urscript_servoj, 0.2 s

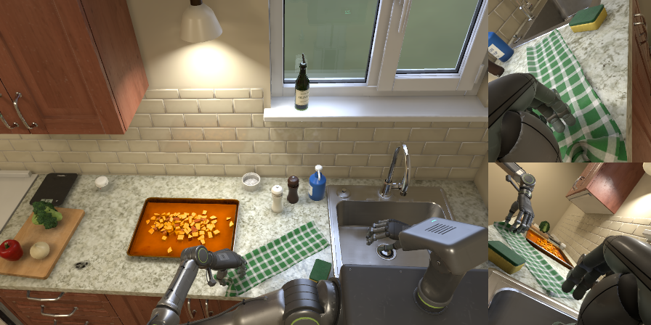R joints 14 4 100 74 -82 -63, 545 -39 988, 11 60 -79, 15 78 61, 40, tips 18 26 148, 25 84 149, 5 84 149, -15 85 145, -33 88 130. L joints -15 65 107 92 -58 -54, 399 514 944, 0 -1 -100, -57 82 -1, 55, tips 17 -19 148, 25 -92 149, 5 -92 149, -15 -93 144, -33 -95 130. Torso joints 875. Camera -384 311 2292, 73 11 -68, 9 -99 -7
servoj([0.2493, 0.0660, 1.7523, 1.2990, -1.4370, -1.0916]) # right
rq_move(165) # right
set_thumb([0.018, 0.026, 0.148]) # right
set_index([0.025, 0.084, 0.149]) # right
set_middle([0.005, 0.084, 0.149]) # right
set_ring([-0.015, 0.085, 0.145]) # right
set_little([-0.033, 0.088, 0.130]) # right
servoj([-0.2544, 1.1283, 1.8717, 1.6087, -1.0164, -0.9389]) # left
rq_move(132) # left
set_thumb([0.017, -0.019, 0.148]) # left
set_index([0.025, -0.092, 0.149]) # left
set_middle([0.005, -0.092, 0.149]) # left
set_ring([-0.015, -0.093, 0.144]) # left
set_little([-0.033, -0.095, 0.130]) # left
set_torso([0.875])

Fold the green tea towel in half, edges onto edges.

set_thumb([0.018, 0.027, 0.148]) # right
set_middle([0.005, 0.084, 0.150]) # right
set_little([-0.032, 0.088, 0.130]) # right
servoj([-0.2760, 1.1450, 1.8909, 1.6455, -1.0299, -1.0006]) # left
